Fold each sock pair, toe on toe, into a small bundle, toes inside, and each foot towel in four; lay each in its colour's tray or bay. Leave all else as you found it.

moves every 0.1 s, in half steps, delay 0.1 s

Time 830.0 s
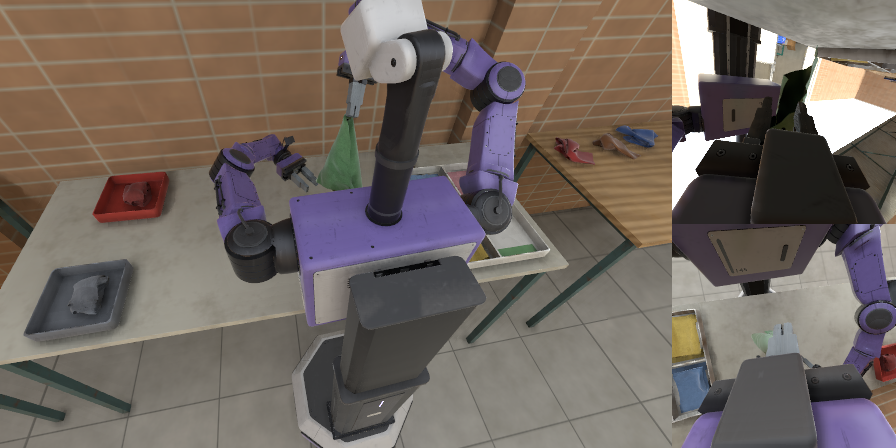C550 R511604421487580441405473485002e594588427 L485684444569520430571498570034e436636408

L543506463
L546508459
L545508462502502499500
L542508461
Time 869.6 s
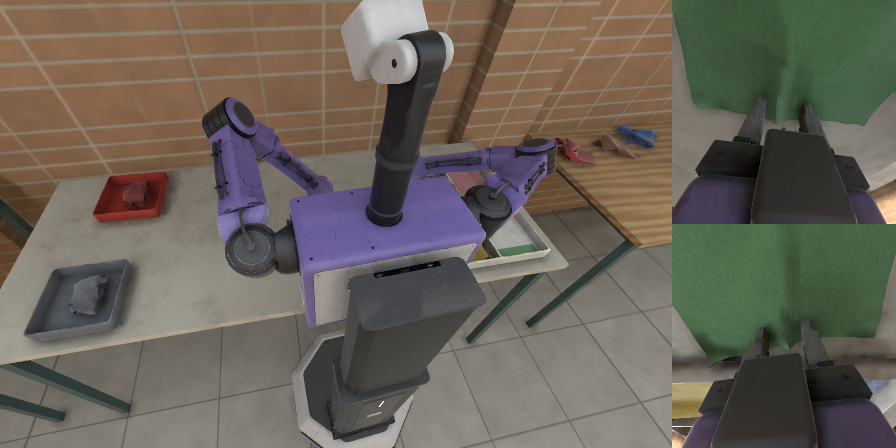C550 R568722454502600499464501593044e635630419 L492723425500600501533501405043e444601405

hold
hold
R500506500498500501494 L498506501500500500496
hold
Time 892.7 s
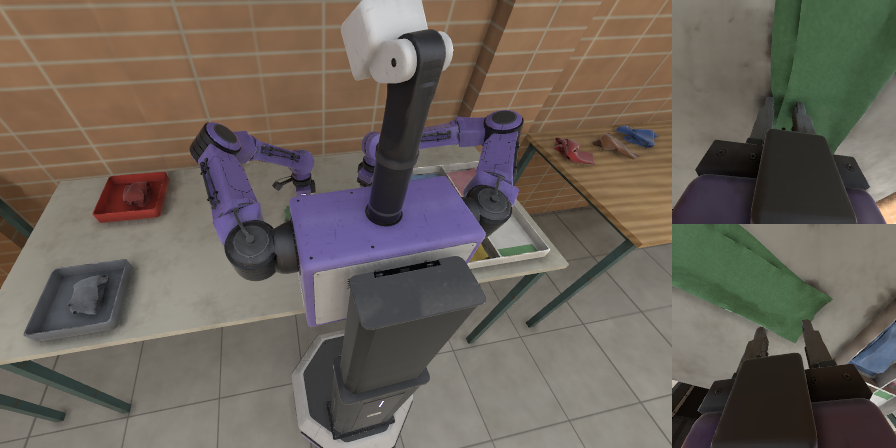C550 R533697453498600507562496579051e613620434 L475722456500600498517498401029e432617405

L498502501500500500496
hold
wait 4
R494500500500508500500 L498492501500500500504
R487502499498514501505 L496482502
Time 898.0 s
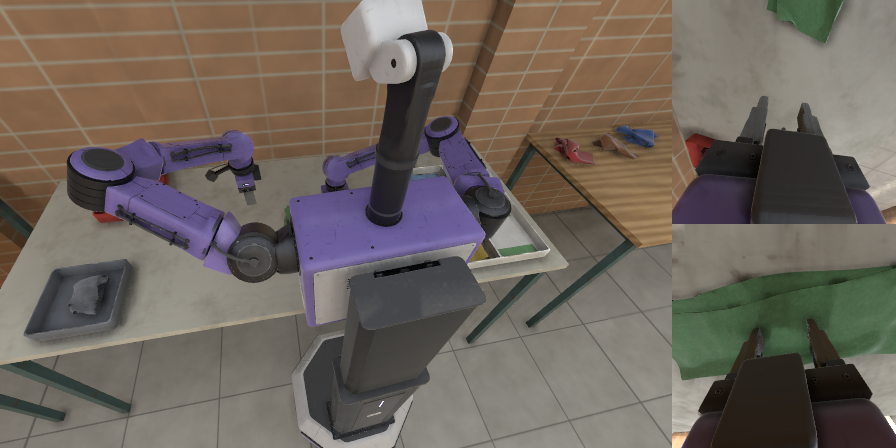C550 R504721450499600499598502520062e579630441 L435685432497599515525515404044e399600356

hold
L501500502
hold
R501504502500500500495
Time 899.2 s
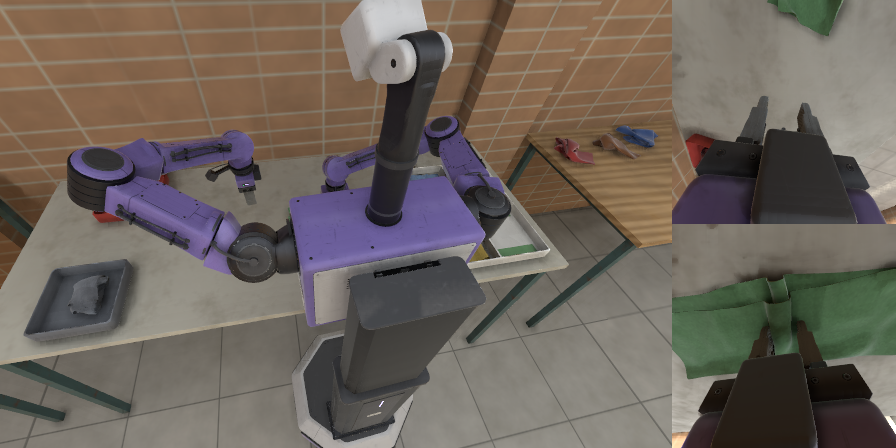C550 R504721450499600499598502520036e579630441 L435685433497599515525515404044e399599356

hold
hold
hold
R500504500500500500495
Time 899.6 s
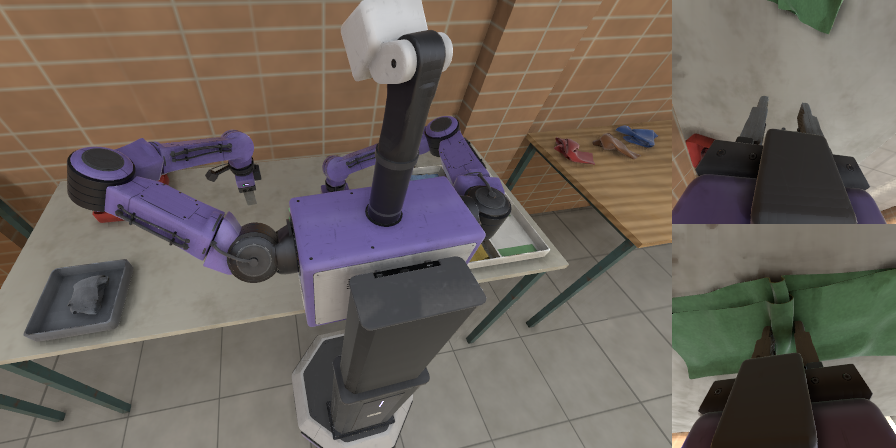C550 R504721450499600499598502520031e579630441 L435685433497599515525515404044e399599356

hold
hold
hold
R503506501500500500494
hold
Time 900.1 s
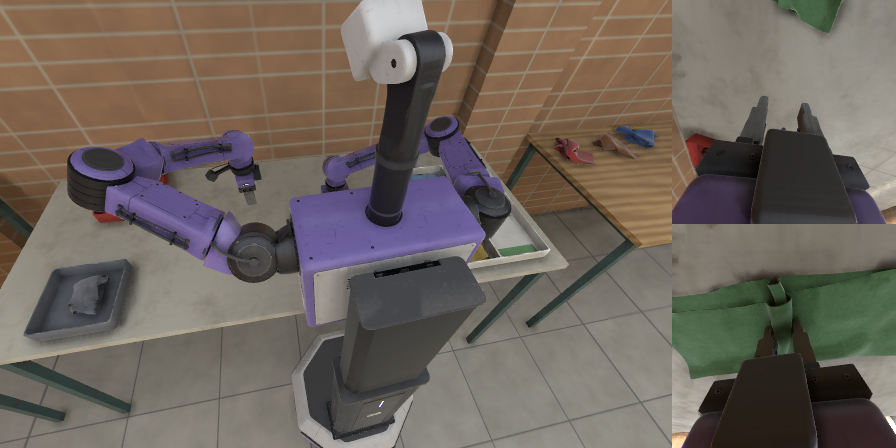C550 R504721450499600499598502520026e579630441 L435685433497599515525515404044e399600356

hold
hold
R502506499500500500494
hold
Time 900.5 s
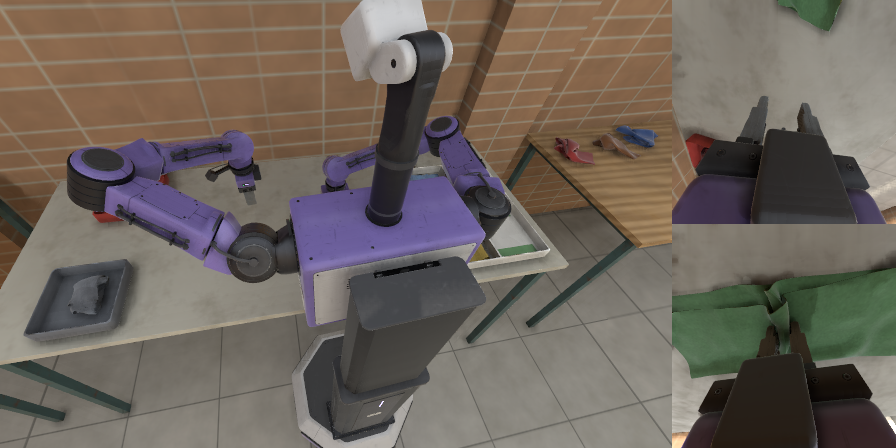C550 R504721450498600499598502520015e579630441 L435685433497599515525515404044e399599356

hold
hold
R500506500500500500495
hold
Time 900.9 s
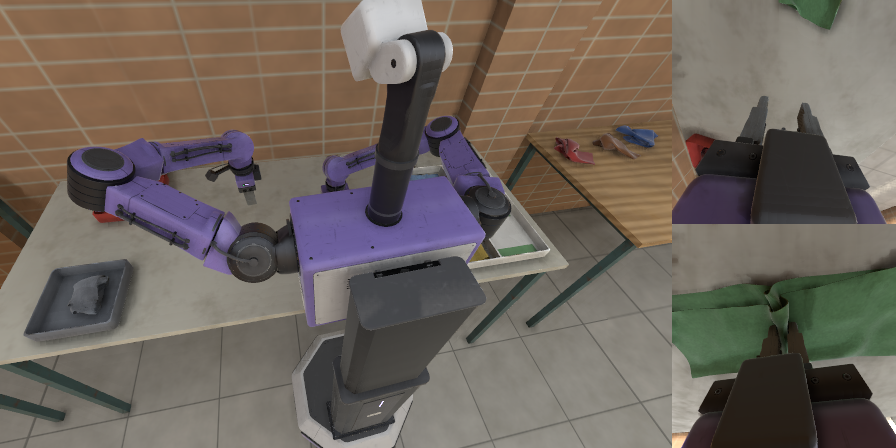C550 R504721450498600500598502520011e579630441 L435685433497599515525515404044e399600356

hold
hold
R502506499498500501497
R503504501
R503504501
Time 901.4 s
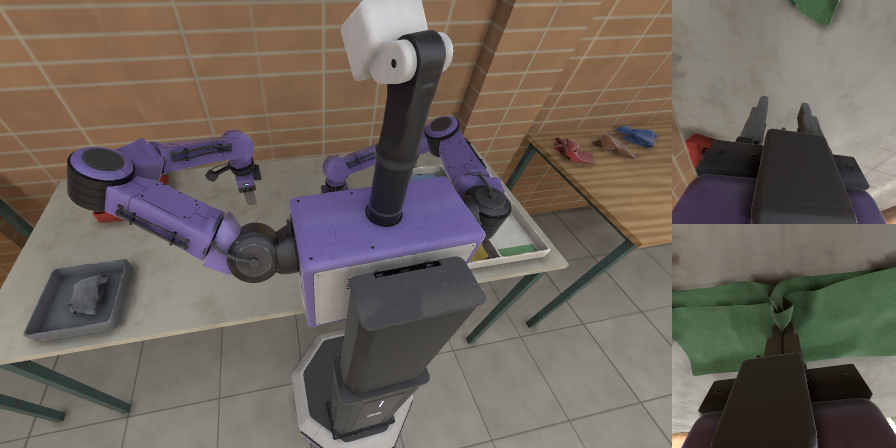C550 R504721450498600500598502520006e579630441 L435685433497599515525515404044e399600356

hold
hold
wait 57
R503492501
R501478502
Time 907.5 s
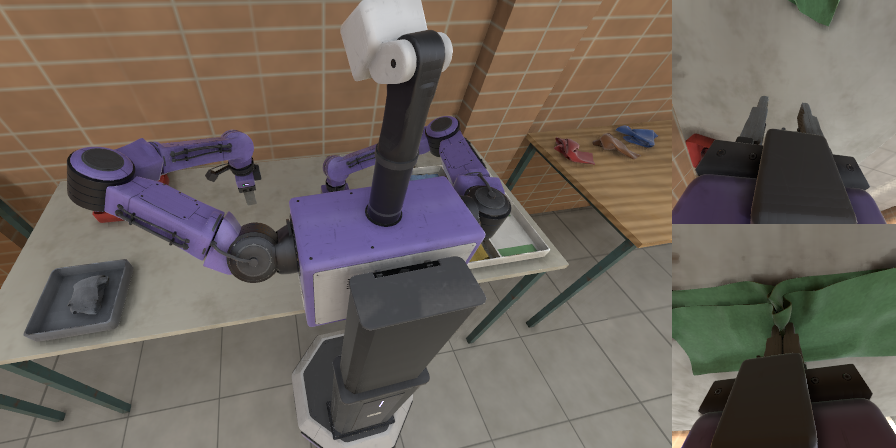C550 R504721450498600499598502520006e579630441 L435685433497599515525515404044e399599356

R501464502499500498495e504486500
R497454499
R498444496
R500432494
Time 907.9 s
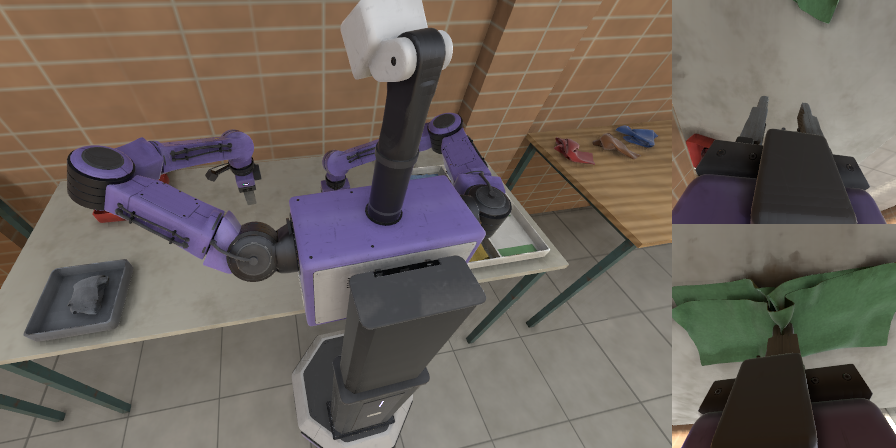C550 R504715450499600499598502520003e580628441 L435685433497599515525515404044e399599356

R500418496e516454496
R499404498e517450493
R498392501500500500500e518446491
R498384501e514440488
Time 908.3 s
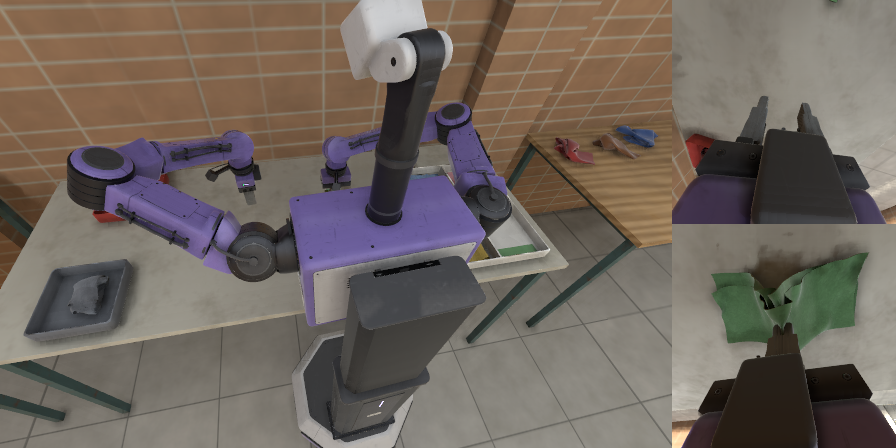C550 R504698450498600499598502520003e583617440 L435685433497599515525515404044e399599356

R499382503e514440486
R501384502e513442484
R503392501e508446484
R500398500e506450482
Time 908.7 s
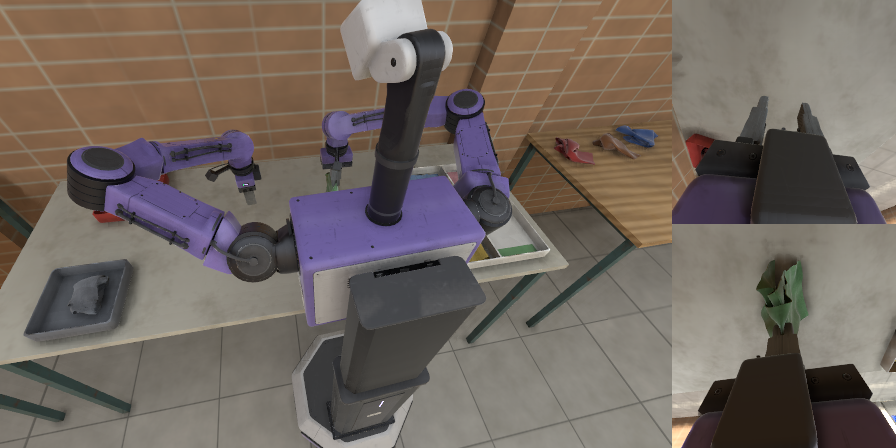C550 R504680450498600499598502520003e585609438 L435685433497599515525515404044e399599356

R500414500e502458484
R497430499e499468487
R498458501
R498480501
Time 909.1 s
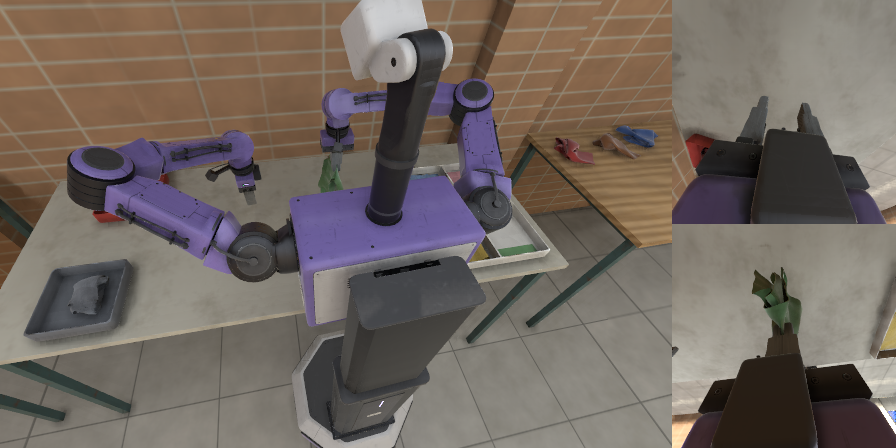C550 R504666450498600499598502520003e586602436 L435685433497599515525515404044e399599356

hold
R500498500
hold
hold
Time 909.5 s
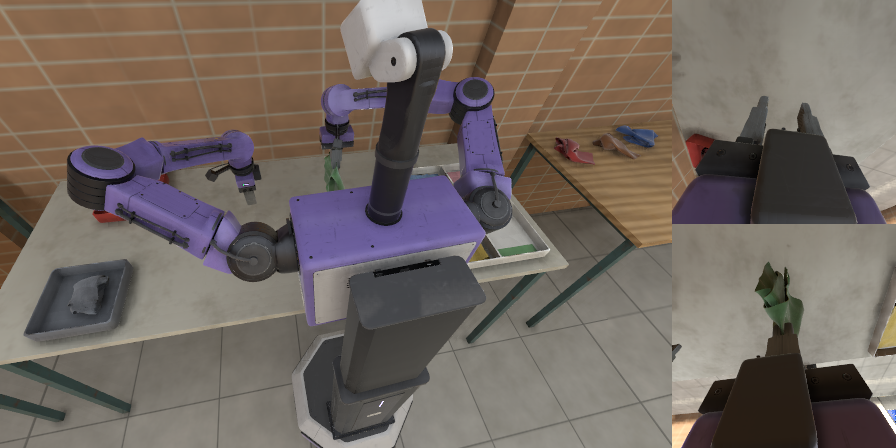C550 R504664450499600499598502520003e586601435 L435685433497599515525515404044e399599356

hold
hold
hold
hold
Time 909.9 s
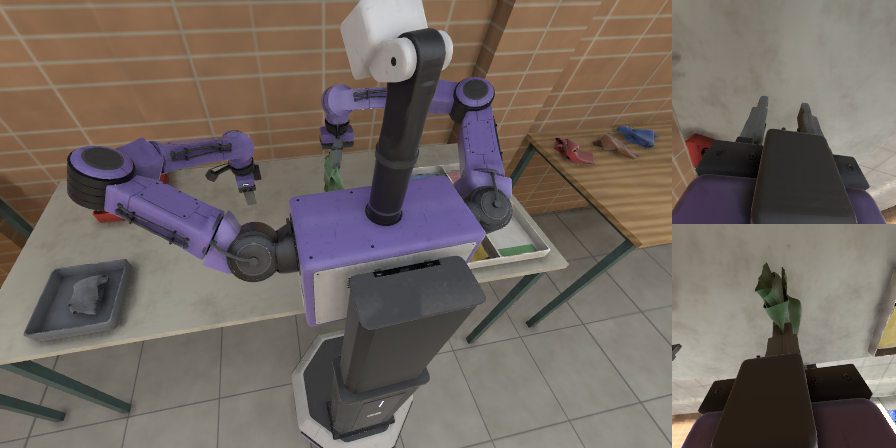C550 R504664450499600499598502520003e586601435 L435685433497599515525515404044e399599356

hold
hold
hold
hold
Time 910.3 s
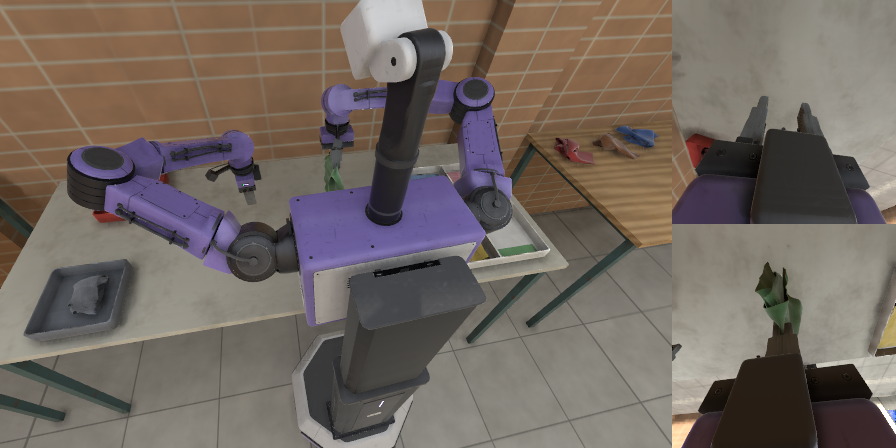C550 R504664450499600499598502520003e586601435 L435685433497599515525515404044e399599356

hold
R526498500498510501500
R553496502497520499500
R578492505495526498500e570492486
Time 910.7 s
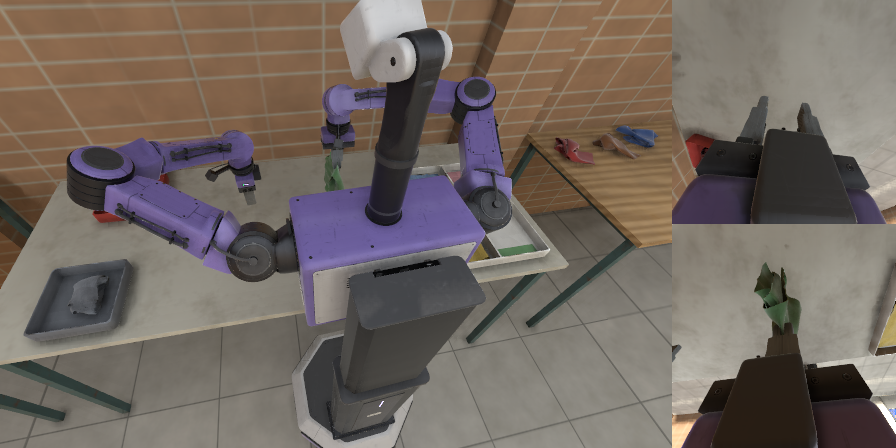C550 R506664450499600499599502517003e587600435 L435685433497599515525515404044e399599356

R592490508494528496500e575494482
R600490511494528496500e584498478
R607490512494528496500e588498472
R610490511494528496500e590502467
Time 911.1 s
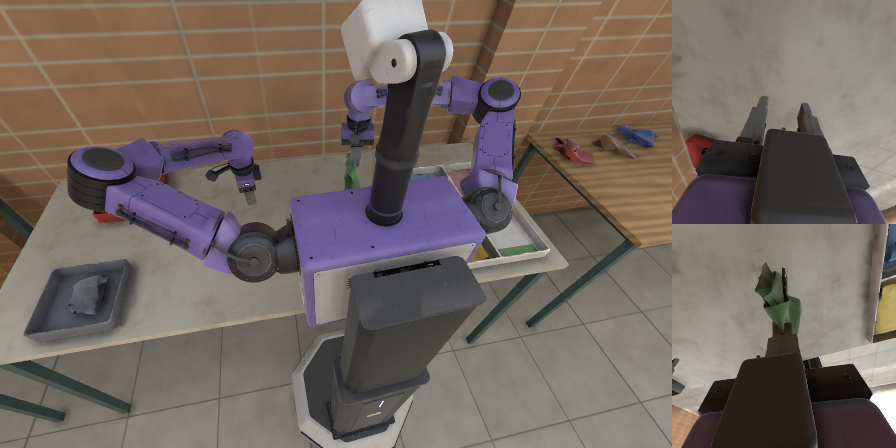C550 R522663452499600496600501500003e600599432 L435685433497599515525515404044e399600356

R614490509494528496500e592506462
R617494506494528496500e590508456
R619496505494530496500e589516453
R619498501493530494500e585520450
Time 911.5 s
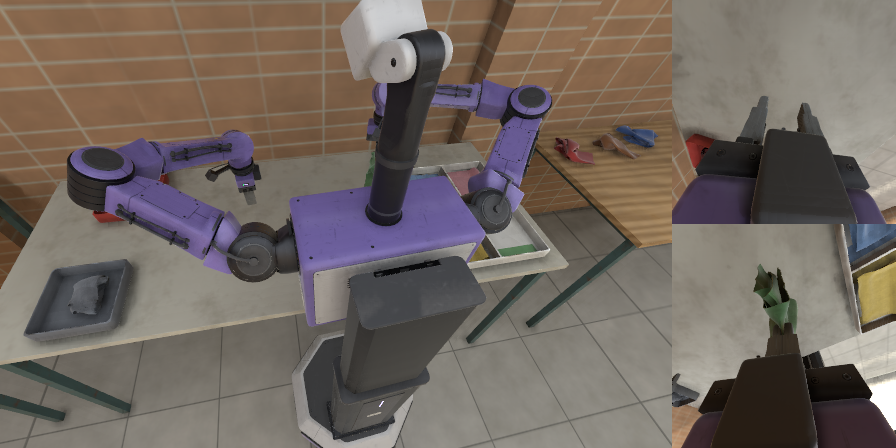C550 R541661453499600493599499483003e616600426 L435685433497599515525515404044e399599356

R622498497493532494500e581524445
R625498494492534492500e579526439
R627498489492534492500e577536436
R631500483492534490500e572544434
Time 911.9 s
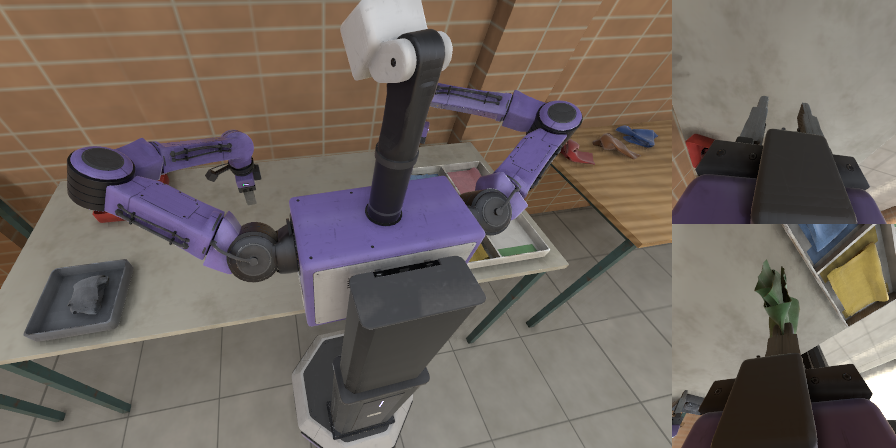C550 R563661453500599489593496465003e631604416 L435685433497599515525515404044e399599356

R632500480492534490500e572554427
R635500475492534490500
R633498471492534492500
R628496465492534490500
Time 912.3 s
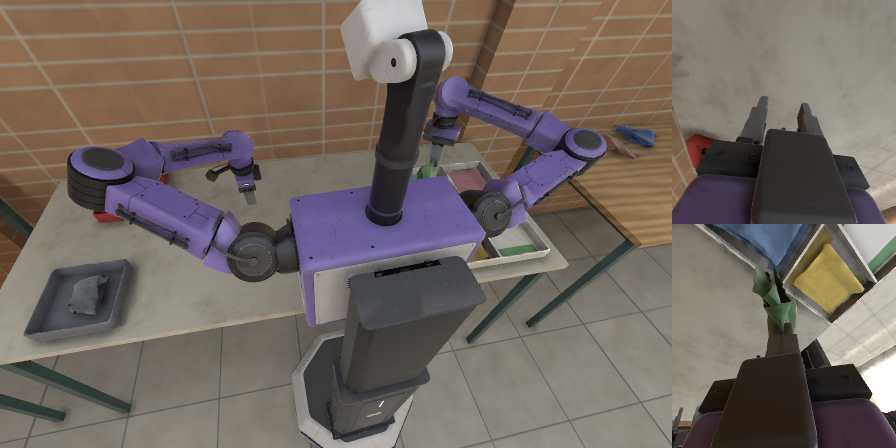C550 R586661449501599485584491446003e645614403 L435685433497599515525515404044e399599356

R616496461492534490500
R588498468492526492500
R563502479495516493500
R544502486497510493500
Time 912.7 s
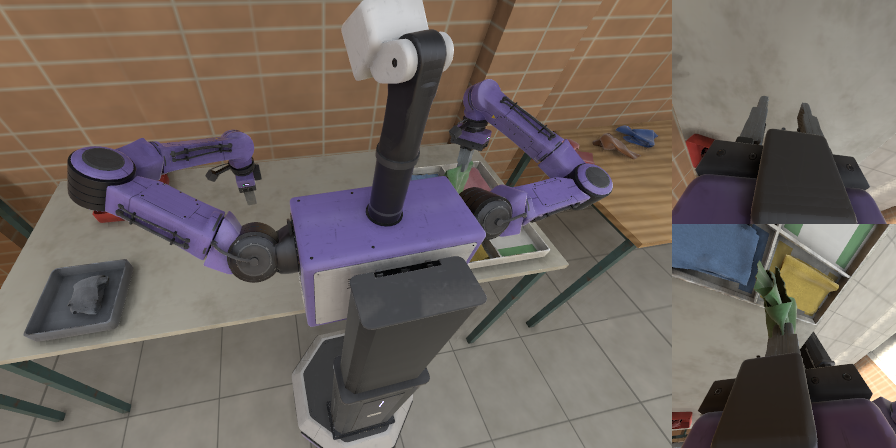C550 R605660443501598480572486432003e652630391 L436684433497599515525515404044e399599356

R539502488498510494500
R539502488498510494500
R541502485498510496500
R552500479498512494500
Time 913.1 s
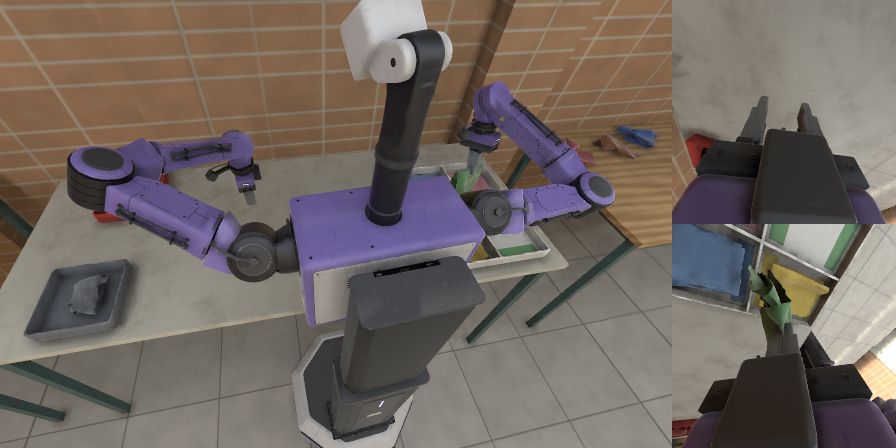C550 R611661441503598479568483429003e653633387 L435685433497599515525515404044e399599356

R564496472498516494500
R574496465495520493500
R583498455494522492500
R590500446494526492500e502468415
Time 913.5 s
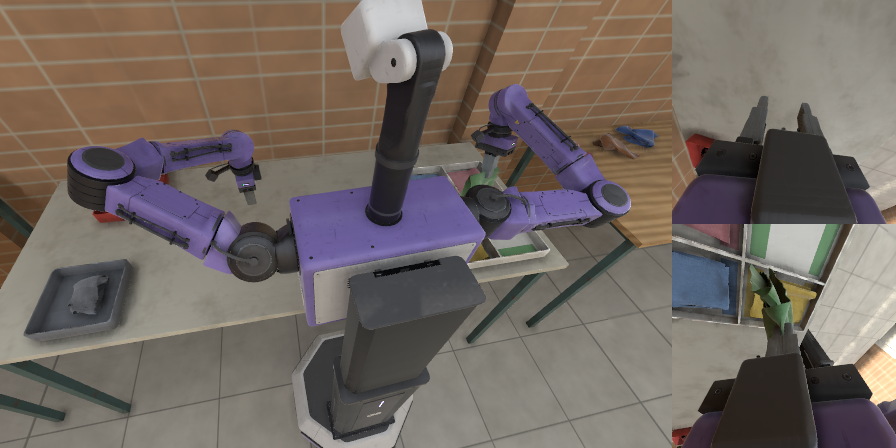C550 R625660435503597476559479422003e655630374 L435685433497599515525515404044e399599356

R595500437494526490500e498460406
R595498431494528490500e491452404
R589498427495528489500e485454405
R581502423496528491500e477452408
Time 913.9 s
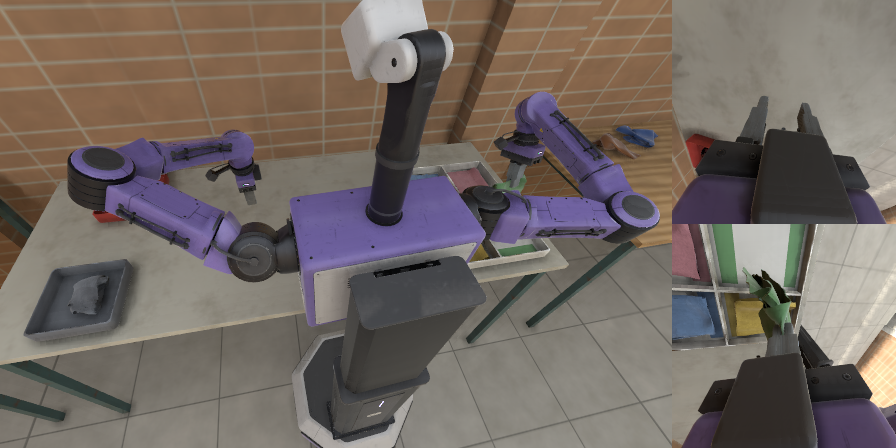C550 R639661425504596473546474415003e655625362 L435685433497599515525515404044e399599356

R578506416496524491500e471458408
R577508408495520493500e464460407
R575508398497516493500e458476403
R569510394497516493500e456492408
